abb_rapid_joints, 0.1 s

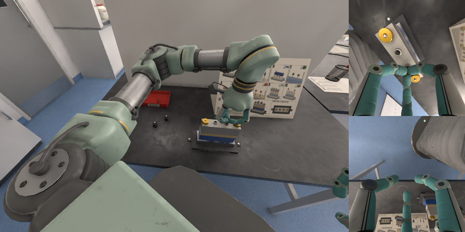R joints 94 45 -59 134 -121 145 126, 326 -205 1032, 0 0 -100, 0 100 0, 41, tips 0 -29 146, 24 14 146, -24 14 146. L joints 94 25 -79 103 -128 126 65, 466 79 971, 0 0 -100, 86 51 0, 4, tips 0 11 132, 7 -4 132, -10 -5 132. Torso joints 296. Base. Head 37 46. Camera 90 48 1332, 55 42 -72, 60 -80 0
T_ROB_R: MoveAbsJ [94.4,45.5,-59.5,133.6,-121.2,145.2,126.1], vmax, fine, tool0;
T_ROB_R: g_MoveTo 40.5;
T_ROB_R: Set_thumb [0.0,-28.7,146.2];
T_ROB_R: Set_index [24.3,14.0,146.4];
T_ROB_R: Set_middle [-24.3,14.0,146.4];
T_ROB_L: MoveAbsJ [94.2,24.6,-79.0,103.3,-128.3,126.4,65.3], vmax, fine, tool0;
T_ROB_L: g_MoveTo 4.1;
T_ROB_L: Set_thumb [0.0,10.9,131.9];
T_ROB_L: Set_index [7.2,-4.2,131.8];
T_ROB_L: Set_middle [-9.6,-5.3,131.6];
Set_torso [295.7];
Set_base [0.0,0.0,0.0];
Set_head [36.8,45.8];

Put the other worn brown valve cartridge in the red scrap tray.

T_ROB_R: g_MoveTo 40.8;
T_ROB_R: Set_thumb [0.0,-28.9,146.2];
T_ROB_R: Set_index [24.5,14.2,146.5];
T_ROB_R: Set_middle [-24.5,14.2,146.5];
T_ROB_L: MoveAbsJ [95.8,24.3,-78.8,102.4,-127.4,127.4,64.5], vmax, fine, tool0;
T_ROB_L: g_MoveTo 0.9;
T_ROB_L: Set_thumb [0.0,9.9,131.2];
T_ROB_L: Set_index [6.3,-4.2,130.7];
T_ROB_L: Set_middle [-8.1,-4.1,130.5];
Set_base [0.1,0.1,0.0];
Set_head [36.7,45.8];
